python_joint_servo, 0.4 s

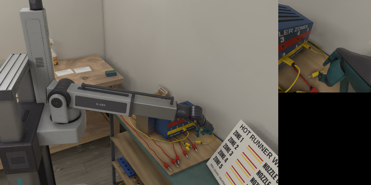R joints 13 83 195 30 -60 -43, 785 -63 926, -7 12 -99, 92 40 -2, 10, tips 15 27 122, 15 68 123, 6 36 86, -9 31 78, -18 32 70. Torso joints 704. Base. Camera 249 -1257 1884, 13 87 -48, 99 -14 1
arm.servo_j([0.220, 1.452, 0.195, 0.529, -1.048, -0.754])
arm.gripper.move(0.010)
arm.move_thumb(0.015, 0.027, 0.122)
arm.move_index(0.015, 0.068, 0.123)
arm.move_middle(0.006, 0.036, 0.086)
arm.move_ring(-0.009, 0.031, 0.078)
arm.move_little(-0.018, 0.032, 0.070)
torso.move(0.704)
base.move(0.000, 0.000, 0.000)

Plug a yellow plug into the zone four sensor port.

arm.servo_j([0.243, 1.447, 0.231, 0.637, -1.239, -1.039])
arm.move_middle(0.006, 0.036, 0.085)
